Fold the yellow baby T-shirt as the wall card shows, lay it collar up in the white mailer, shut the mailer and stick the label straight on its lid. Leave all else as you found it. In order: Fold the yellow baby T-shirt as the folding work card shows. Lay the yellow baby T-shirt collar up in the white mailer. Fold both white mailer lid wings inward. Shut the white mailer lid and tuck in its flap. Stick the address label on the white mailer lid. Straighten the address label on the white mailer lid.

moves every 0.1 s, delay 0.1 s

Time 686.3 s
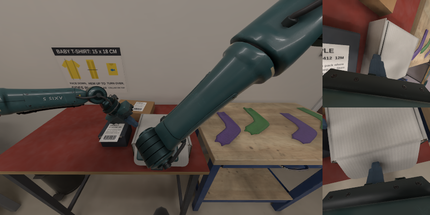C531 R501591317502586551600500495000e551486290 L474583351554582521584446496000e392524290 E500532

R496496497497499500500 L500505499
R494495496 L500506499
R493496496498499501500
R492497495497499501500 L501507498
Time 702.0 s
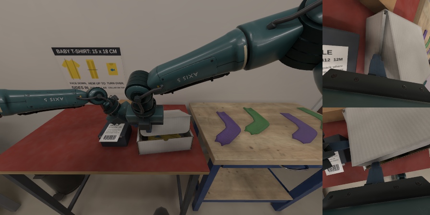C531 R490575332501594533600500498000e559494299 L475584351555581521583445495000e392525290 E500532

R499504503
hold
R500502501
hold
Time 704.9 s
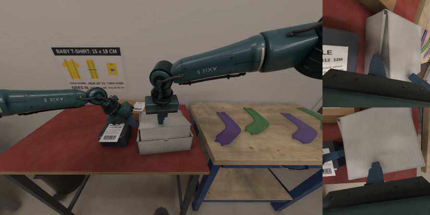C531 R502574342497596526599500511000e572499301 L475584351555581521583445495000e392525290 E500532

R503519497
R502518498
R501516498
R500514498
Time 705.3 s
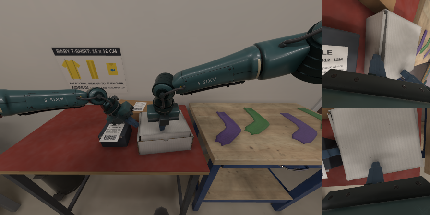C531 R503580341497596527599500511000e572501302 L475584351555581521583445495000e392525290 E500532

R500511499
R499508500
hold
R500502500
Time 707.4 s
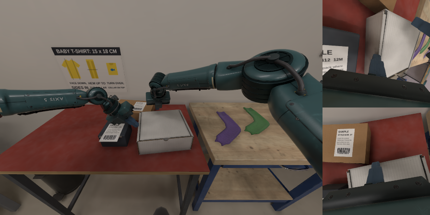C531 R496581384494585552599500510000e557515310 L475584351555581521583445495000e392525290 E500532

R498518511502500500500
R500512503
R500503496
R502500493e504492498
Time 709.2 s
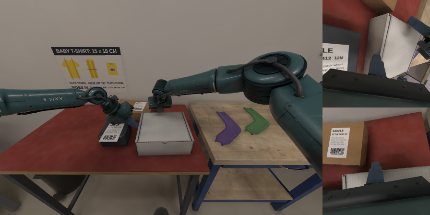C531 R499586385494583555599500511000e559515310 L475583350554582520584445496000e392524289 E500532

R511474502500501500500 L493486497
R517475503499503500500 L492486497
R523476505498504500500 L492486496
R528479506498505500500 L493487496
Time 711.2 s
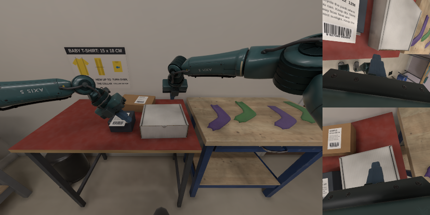C531 R517567388499585553600501501000e571507307 L469573347554582520584446496000e388522284 E500532

hold
hold
hold
hold
L507501500501500496500
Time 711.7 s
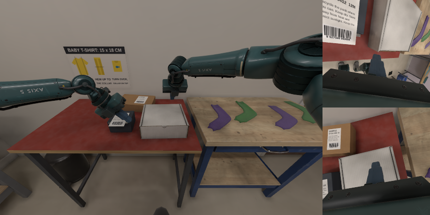C531 R517567388499585553600501501000e571507306 L469573347554582520584446496000e388522284 E500532

L514501500502500492514
L516501500503499491506
L517499500503499490504
L517498501503499489500
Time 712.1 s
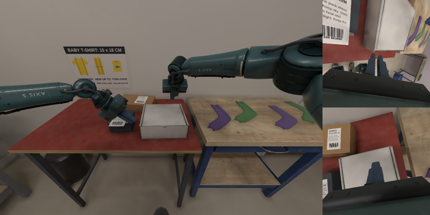C531 R517567388499585553600501501000e571507306 L474574347561576522579439495005e387524284 E500532

L516499501503498489504
L516499500503497488500
L515498500504497488503
L514497501504496487500
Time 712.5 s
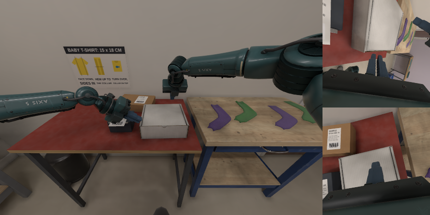C531 R517567388499585553600501501000e571507306 L481573347572564528567426494006e386528284 E500532

L513496501503495487503
L512496501503494487500
L510495502504493487500
L508495503503492487500
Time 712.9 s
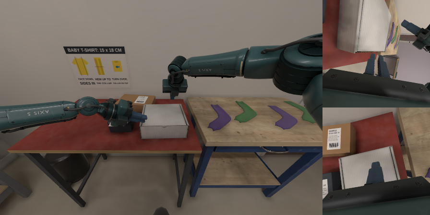C531 R517567388499585553600501501000e571507306 L486571348580549535555416494010e385533283 E500532

L506495503503491487505
L503495504503490488500
L501495504502490489500
L498496504502489489500
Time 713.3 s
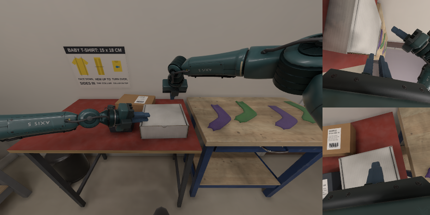C531 R517567388499585553600501501000e571507306 L489569349582529549536407495015e384533283 E500532

L494498505502487489504
L491499505501486490500e501497501
L488500505501486491500e498507499
L485502505501486492500e495511497
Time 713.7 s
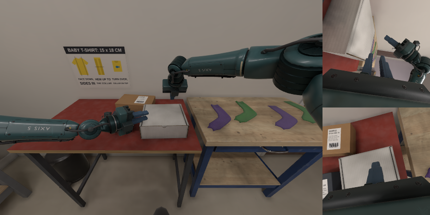C531 R517567388499585553600501501000e571507306 L488568351575515565521402498019e386529284 E500532

L484503504500485493505e495514497
L482504503499485494500e495514496
L480507502499485495500e497514497
L479509501499485496500e498511498
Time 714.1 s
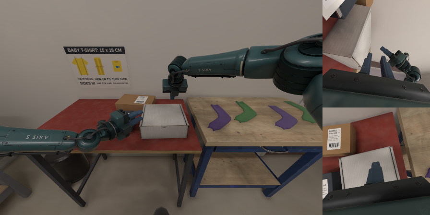C531 R517567388499585553600501501000e571507306 L481569353560508580510401502024e384534282 E500532

L478510499499484497500
L476510498498484498500
L476511497498485498505
L477511495498486499500
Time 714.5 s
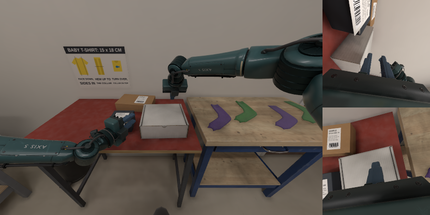C531 R517567388499585553600501501000e571507306 L471572353540507592504400506024e383538281 E500532

L478511493497487500500
Re501500500 L479510492497487500497e497511495
L479510492497487500500
L480510492497488501500
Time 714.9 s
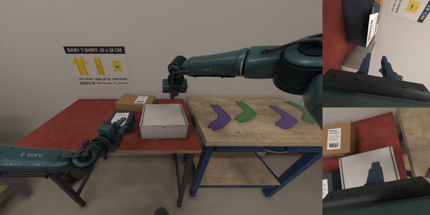C531 R517567388499585553600501501000e571507306 L461577351520510597502401510027e382542279 E500532

L481509492497489502500
L482509491497490502500
L484508491497491501500
L490505495498494501500
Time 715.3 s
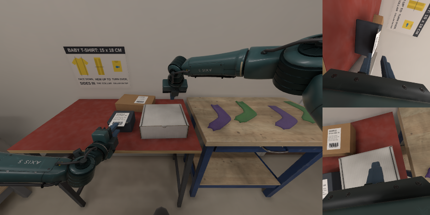C531 R517567388499585553600501501000e571508306 L453582348503515599502401515026e381545278 E500532

hold
L500500500
hold
L500500501500500500503
L500502506
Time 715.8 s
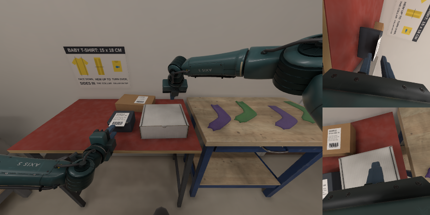C531 R517567388499585553600501501000e571508306 L450583346498517599502401517026e381546278 E500532

L499503512500500500495
L499504516
L500504518e505497508
L500503517500500500496
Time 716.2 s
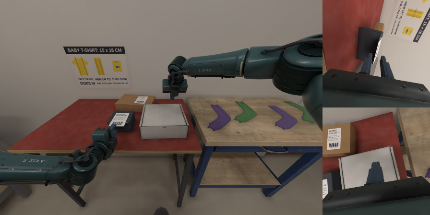C531 R517567388499585553600501501000e571508306 L450584351498517599502401517022e382546280 E500532

L500502514500500500493
L500502511500500500496
L500501508
L500500504
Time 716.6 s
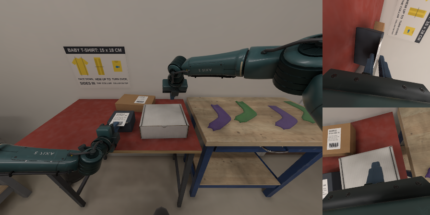C531 R517567388499585553600501501000e571507306 L450585357497517599502401517014e384545282 E500532

L500500501
hold
L500500500500500500495
hold
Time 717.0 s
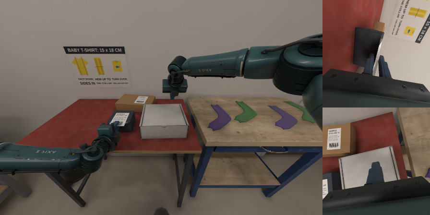C531 R517567388499585553600501501000e571507306 L450585358498517599502401517014e384545283 E500532

L500500500500500500497
hold
L500501500500500500497
hold
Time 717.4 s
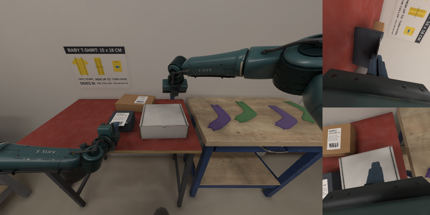C531 R517567388499585553600501501000e571508306 L450585359498517599502401517003e384545283 E500532

hold
L500501499496501500500
L500498499494501500500
L500494500492500500500
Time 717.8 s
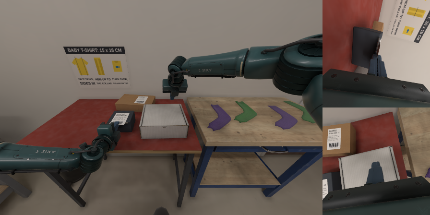C531 R517567388499585553600501501000e571508306 L450584359498517599502401517000e384544282 E500532

L500490501491500500500
L499488502490500500500
L499487503489500500500
L500487504490500500500
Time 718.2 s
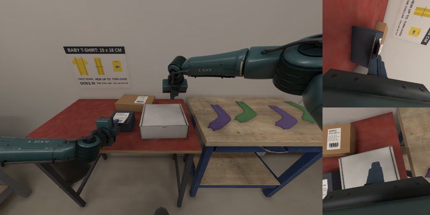C531 R517567388499585553600501501000e571508306 L450580359498530595502405530000e383539281 E500532

L501488504491500500500e503482501
L501488504492500500500
L501489503493500500500
hold
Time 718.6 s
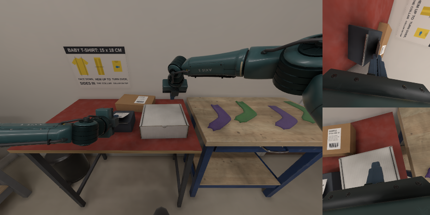C531 R517567388499585553600501501000e571507306 L450575361498543590502410543000e383532280 E500532

L500498501499500500500
hold
hold
L500497500501500500500
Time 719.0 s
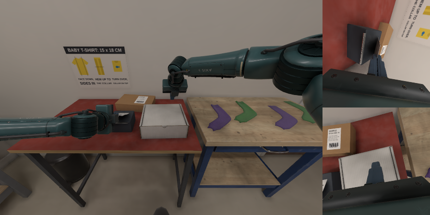C531 R517567388499585553600501501000e571508306 L450574362498546589501411546000e383530280 E500532

L500493500502500500500
L500491500503500500500
L501492500504500500500
L504493500505500500500
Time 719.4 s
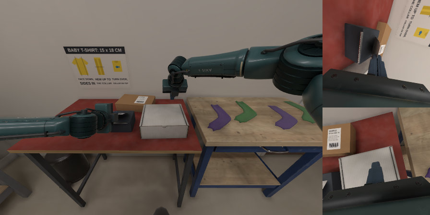C531 R517567388499585553600501501000e571508306 L450571362498544590502410544000e383530280 E500532

L508494501505500500500
L515496502506500500500
L521497504506500500500
L526497504507499500500
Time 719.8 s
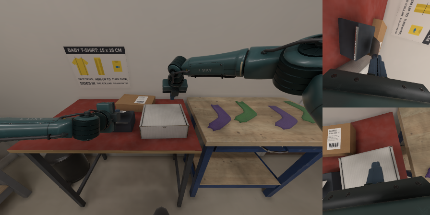C531 R517567388499585553600501501000e571508306 L454568362498537593502407537000e385531283 E500532

L530497504507499500500e527500528
L534499505506500500500e529499528
L538500506504500500500
L542501505503500500500
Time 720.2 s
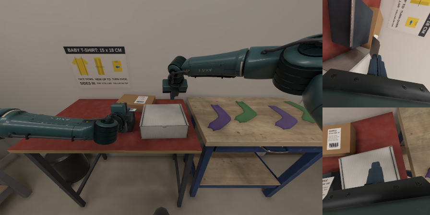C531 R517567388499585553600500501000e571508306 L467567364497527596501404527000e396531294 E500532

L545501504503500500500
L544501504503500500500e544503524
L541501505502500500500e541502519
L537503505502500500500e538505515
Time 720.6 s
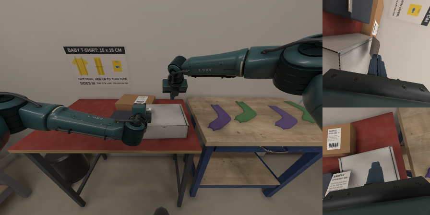C531 R517567388499585553600501501000e571508306 L486568366497523597501403523000e413533306 E500532

L532504504502500500500
L526503504
L522504503
L518505501500500500500
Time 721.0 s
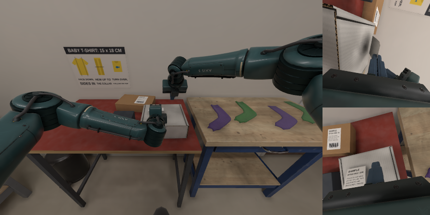C531 R517568388499585553600501501000e571508306 L500570368497520598501402520000e428536312 E500532

L515505500
L512505500
L510505500
hold
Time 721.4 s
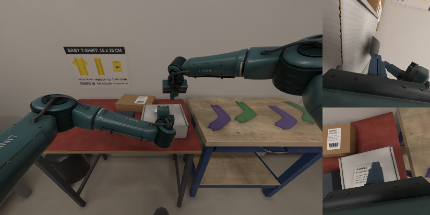C531 R517568388499585553600501501000e571508306 L507572369496520598501402520000e435539313 E500532

hold
L500500500
hold
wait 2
R493505500498500500509 L500502499
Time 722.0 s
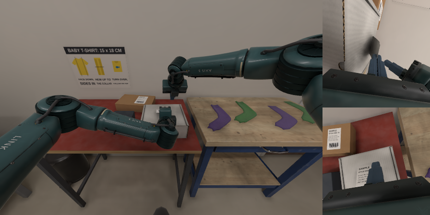C531 R517568388499585553600501501000e571508306 L509572369497520598501402520000e436539313 E500532

R486509501496500500514 L500504498500499500500
R485512501495500500500 L500507497
R488512501495500500514 L501508496
R489514500495500500500 L500509496
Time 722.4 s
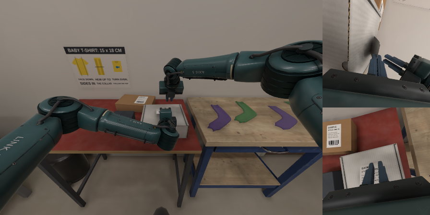C531 R513571388499587548600501501014e566511308 L509574368496520598501402521000e437541313 E500532

R489514499495500500504 L499509498e502502501
R490514499495500500500 L500508499e503501501
R491513499496500500505 L501507499
R493514498497500500500 L500506498
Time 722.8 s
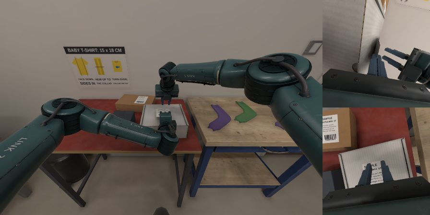C531 R508577388499591541600501501025e560516310 L509578367496520598501402520000e438542314 E500532

R495514499497500500500
R497514499 L500502499
R499512500
R501510500
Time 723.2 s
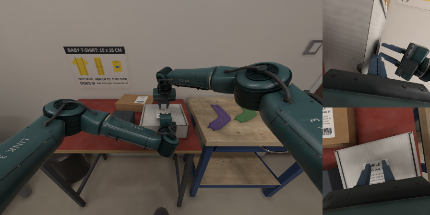C531 R506582387499593537600500501030e557520311 L509579366496520598501402520000e438542313 E500532

R501508500
hold
hold
L500499500500500500514
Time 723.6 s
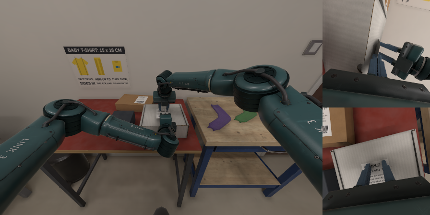C531 R506585387499593538600500501030e557521312 L509579366496520598501402520000e438543314 E500532

L500498500500500500510
L500497499
L500497497
L500496492
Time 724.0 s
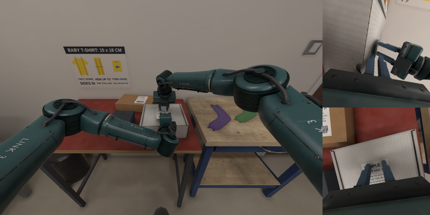C531 R506585387499593538600500501030e557521312 L509579366496520598501402520010e438542314 E500532

L500496487
L500496483
L499496483
L499496485
